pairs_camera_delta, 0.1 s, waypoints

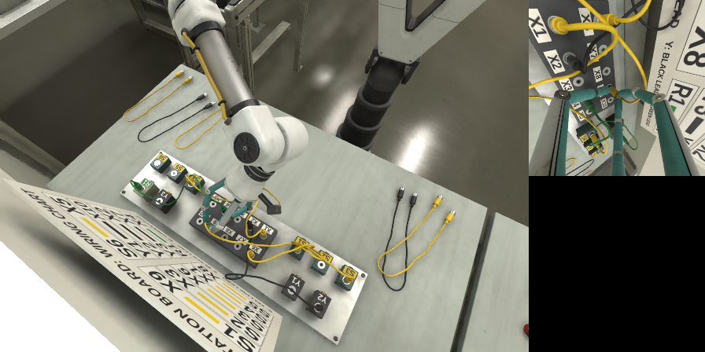R -127 115 625, -54 62 57, -77 -9 -63, 17, tips 0 -22 199, 8 6 200, -9 9 201. Base. Camera 688, -2 -46 -89

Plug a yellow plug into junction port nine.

position x=+0 y=+0 z=-1 rotation rx=+0.2 ry=-0.3 rz=-0.1 grip=+4 thumb thumb_x=+0 thumb_y=+1 thumb_z=+0 index index_x=+3 index_y=+2 index_z=-1 middle middle_x=-6 middle_y=-4 middle_z=-1 | base forward=+1 left=-1 turn_left=+0.0
